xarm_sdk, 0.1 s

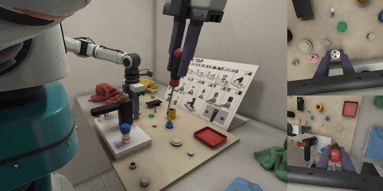R 395 -111 303, 0 21 -98, 0 -98 -21, 29. L 414 180 29, 0 0 -100, 0 -100 0, 30. Base. Camera 117 -397 382, 49 79 -36, 85 -53 -2
right.set_servo_cartesian([395.2, -111.5, 302.6, -167.8, 0.1, 0.1])
right.set_gripper_position(190)
left.set_servo_cartesian([413.5, 179.8, 28.6, -179.8, -0.1, -0.1])
left.set_gripper_position(197)
base.move(0.0, 0.0, 0.0)

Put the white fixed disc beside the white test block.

right.set_servo_cartesian([395.2, -111.5, 302.8, -167.8, 0.1, 0.1])
right.set_gripper_position(2)
left.set_servo_cartesian([413.6, 179.6, 26.7, -179.8, -0.1, 0.0])
left.set_gripper_position(0)
base.move(-0.2, 0.0, 0.0)
